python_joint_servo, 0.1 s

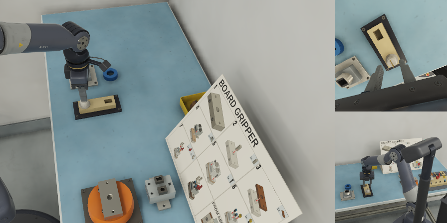R joints -5 33 84 0 62 -136, 519 40 85, 1 0 -100, -63 -78 0, 40. Torso joints 466. Camera 139 -646 892, 50 42 -76, 70 -71 7
arm.servo_j([-0.086, 0.582, 1.472, -0.001, 1.081, -2.375])
arm.gripper.move(0.040)
torso.move(0.466)

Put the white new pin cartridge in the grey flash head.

arm.servo_j([-0.089, 0.587, 1.483, -0.001, 1.065, -2.372])
